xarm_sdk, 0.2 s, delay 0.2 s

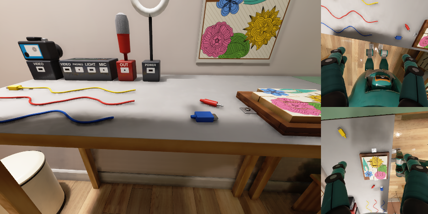R 373 -416 952, 0 0 -100, -99 14 0, 126, tips 0 -75 145, 12 74 147, -12 74 147. L 368 49 1020, 0 0 -100, 0 -100 0, 126, tips 0 75 145, 12 -74 147, -12 -74 147. Base. Camera 183 -6 907, 89 -6 -45, -7 -100 0
right.set_servo_cartesian([372.9, -416.3, 952.5, 180.0, 0.2, -98.0])
right.set_gripper_position(850)
right.move_thumb(0.0, -75.4, 145.4)
right.move_index(11.5, 74.5, 146.6)
right.move_middle(-11.5, 74.5, 146.8)
left.set_servo_cartesian([368.4, 48.8, 1020.0, 180.0, 0.0, 0.0])
left.set_gripper_position(850)
left.move_thumb(0.0, 75.1, 145.4)
left.move_index(11.5, -74.1, 146.5)
left.move_middle(-11.5, -74.1, 146.5)
base.move(0.0, 0.0, 0.0)

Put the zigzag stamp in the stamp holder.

finish()
